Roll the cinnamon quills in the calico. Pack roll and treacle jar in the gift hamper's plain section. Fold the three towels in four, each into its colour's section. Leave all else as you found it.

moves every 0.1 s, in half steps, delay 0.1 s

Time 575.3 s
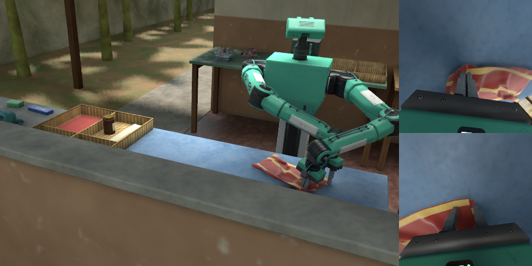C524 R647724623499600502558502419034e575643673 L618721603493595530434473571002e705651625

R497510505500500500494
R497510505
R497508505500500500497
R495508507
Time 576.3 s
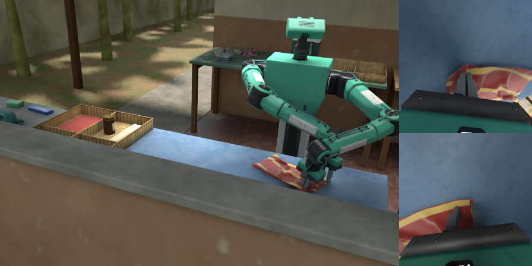C524 R647724623499600502558502419026e574643673 L618721603493595530434473571002e705651625

R497510505500500500497
hold
hold
hold
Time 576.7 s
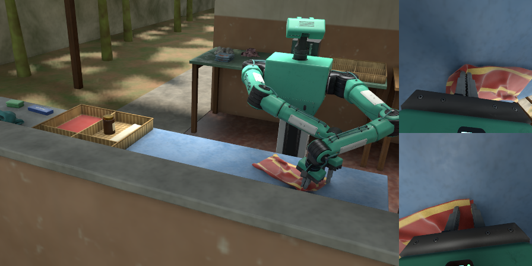C524 R646724623499600502558502419027e574643673 L618721603493595530434473571002e705651625

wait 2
R498508502500500500507
R500506500
R502506500
hold
R500508502
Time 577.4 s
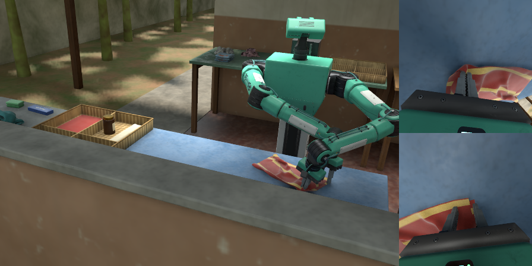C524 R647724623499600502558502419034e574644673 L618721603493595530434473571002e705651625

R498506502500500502500
R498506502500500502504
R499504504
R497504505500500500504
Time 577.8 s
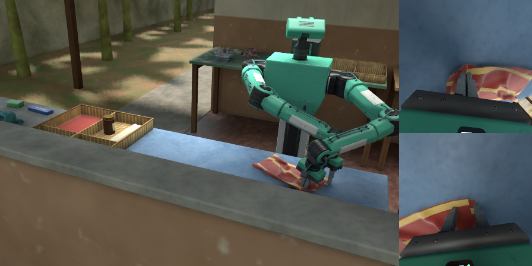C524 R647724623498600502558503419038e575643673 L618721603493595530435473571002e705651625

R495504507
R495504507500500500504
R495506507
hold
